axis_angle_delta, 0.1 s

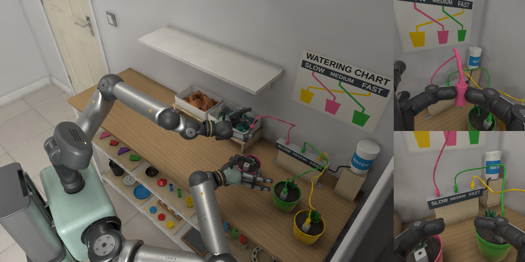R 665 -216 213, 99 -10 -8, -10 -99 0, 35, tips 0 -27 129, 23 102 129, 0 25 130, -23 102 129. L 678 -163 360, 91 -39 -14, -40 -92 0, 8, tips 0 15 128, 23 -77 145, 0 -10 130, -23 -77 145. Base. Camera 86 -764 1107, 38 63 -68, 85 -53 -3

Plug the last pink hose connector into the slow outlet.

right position: -2.6 -3.3 1.1; rotation: -0.02 0.97 0.25 2.1; gripper: 3.5; thumb: 0.0 0.0 0.0; index: 0.0 0.0 0.1; middle: 0.0 0.1 0.0; ring: 0.0 -0.1 0.0
left position: 0.0 0.0 0.0; gripper: 0.0; thumb: 0.0 -1.0 -0.6; index: 0.0 0.0 0.0; middle: 0.0 1.7 -1.2; ring: 0.0 0.0 0.0
